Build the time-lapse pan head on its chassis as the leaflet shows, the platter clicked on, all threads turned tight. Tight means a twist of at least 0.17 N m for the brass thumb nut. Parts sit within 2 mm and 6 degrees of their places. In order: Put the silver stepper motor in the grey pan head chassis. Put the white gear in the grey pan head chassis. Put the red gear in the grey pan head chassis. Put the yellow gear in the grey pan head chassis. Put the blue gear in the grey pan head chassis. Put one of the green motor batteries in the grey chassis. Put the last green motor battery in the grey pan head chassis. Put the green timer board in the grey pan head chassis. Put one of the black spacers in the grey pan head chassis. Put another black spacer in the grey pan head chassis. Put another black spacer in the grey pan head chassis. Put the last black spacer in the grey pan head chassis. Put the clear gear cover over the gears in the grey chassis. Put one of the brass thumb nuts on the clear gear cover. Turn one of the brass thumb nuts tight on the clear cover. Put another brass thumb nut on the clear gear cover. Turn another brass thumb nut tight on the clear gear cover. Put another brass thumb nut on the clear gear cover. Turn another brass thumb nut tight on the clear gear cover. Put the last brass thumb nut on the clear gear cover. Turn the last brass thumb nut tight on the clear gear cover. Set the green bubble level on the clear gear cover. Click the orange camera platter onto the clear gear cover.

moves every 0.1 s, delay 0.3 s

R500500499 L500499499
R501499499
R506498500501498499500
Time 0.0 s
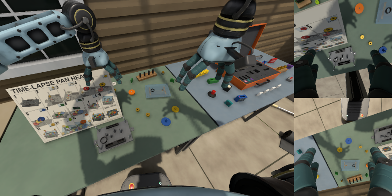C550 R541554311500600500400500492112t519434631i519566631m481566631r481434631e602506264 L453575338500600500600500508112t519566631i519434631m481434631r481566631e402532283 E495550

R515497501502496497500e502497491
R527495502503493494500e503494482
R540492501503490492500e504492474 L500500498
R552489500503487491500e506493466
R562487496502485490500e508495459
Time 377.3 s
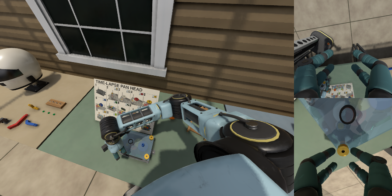C548 R460647289494599490586500449025t519481631i519522631m481520631r481480631e536589320 L374576211500600500410500543040t519528631i519472631m481472631r481527631e406553149 E470548

R498500502500526500500t500502500i500500501m500499500r500501500
R496500504500548500500t500506498i500490497m500490497r500509497
R495500506500562500500t500512495i500479491m500481491r500519492
R495500507501568500500t500517492i500471486m500474487r500525487
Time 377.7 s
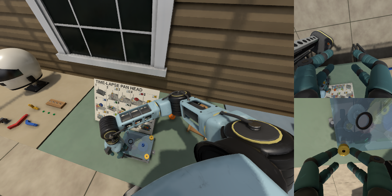C548 R461647289495599489590500457021t519483631i519520631m481516631r481483631e536588320 L374576211500600500410500543040t519528631i519472631m481472631r481527631e406553149 E470548

R497499508501570500500m500481489
R500499510501571499500t501518492i500472487m500484491r500516491
R504499511500571499500i500474487
R507500511501571499500i500475488
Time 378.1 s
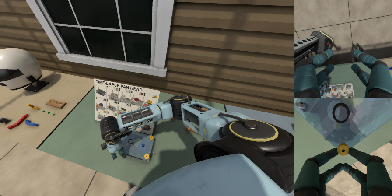C548 R458647291489599495537500407015t517485630i519516630m481505626r481494626e538593318 L374577211500600500410500543040t519528631i519472631m481472631r481527631e406553149 E470548

R511500508501566499500
R512499505501556500500
R510500502501540500500
R509500498500523499500
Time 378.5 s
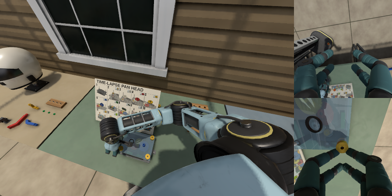C548 R459647295489599505459500409012t517486630i519514630m481505626r481494627e540599312 L375577211500600500410500543040t519528631i519472631m481472631r481527631e407553148 E470548

Rt502512494i500481490m500487493r500513493
Rt502510496i500483492m500489495r500511495
Rt502509496i500485493m500491496r500510496
Rt502508497i500486494m500492497r500509497
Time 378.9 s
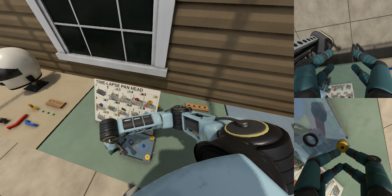C549 R459647297491599509429500429007t516489629i519512629m481505626r481494627e540601309 L375576210500600500410500543040t519528631i519472631m481472631r481527631e408553147 E470548

Rt501506498i500490496m500494498r500506498
Rt501502499i500497499m500498499r500502499
Rt500499500i500501500m500501500r500499500
Rt501497500i500503500m500503500r500497500
Rt501496500i500504500m500504500r500495500
Rt502494500i500506500m500510502r500490502
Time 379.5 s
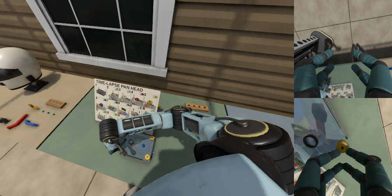C549 R459647297491599509429500430010t515487630i519513630m481506628r481493628e540601309 L375576210500600500410500543040t519528631i519472631m481472631r481527631e407553147 E470548

Rt503494500i500506500m500512502r500489502
Rt503494500m500511502r500490502
Rt502497501i500502501m500507502r500493502
Rt501500500m500504501
